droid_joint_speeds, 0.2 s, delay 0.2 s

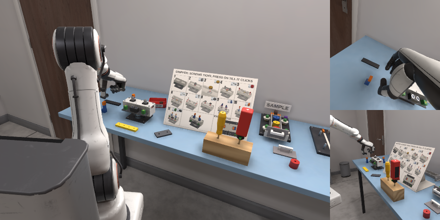R joints -18 7 106 -45 39 58, 678 157 931, 14 16 -98, 92 -39 7, 20, tips 24 38 155, 24 95 156, 9 62 105, -14 57 94, -30 55 85. Torso joints 357. Base. Camera -353 -218 1391, 89 6 -46, 8 -100 2

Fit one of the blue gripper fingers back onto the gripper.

[-0.05, 0.11, 0.08, -0.17, -0.21, 0.41, 0.86, 0.000, 0.000, 0.000, 0.000, 0.000, 0.000, 0.000, 0.000, 0.000, 0.000, 0.000, 0.000, 0.000, 0.000, 0.000, 0.000, 0.000, 0.000, 0.00]
